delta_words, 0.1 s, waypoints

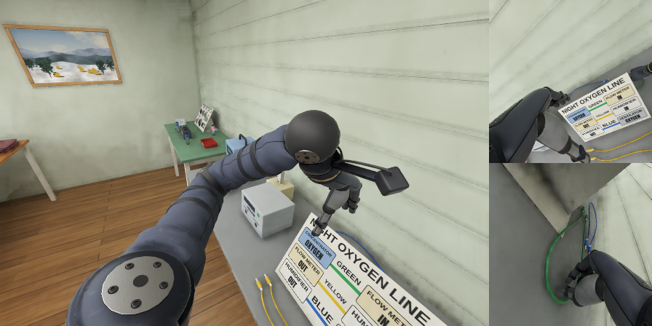R 576 777 175, 45 88 13, -28 0 96, 0, tips 15 38 124, 16 56 125, 7 44 74, -10 41 66, -22 39 59. L 187 292 305, 0 100 0, -82 0 -57, 96, tips 15 12 123, 21 -106 124, 4 -106 125, -13 -107 122, -28 -104 102. Base. Head 55 28. Camera 796, 0 47 88, 100 0 0

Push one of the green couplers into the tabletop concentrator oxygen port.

R right 13 down 6 near 24 cw 1 open 1t500500500i501499500m500500499r500500499l500500500 L right 0 E497501
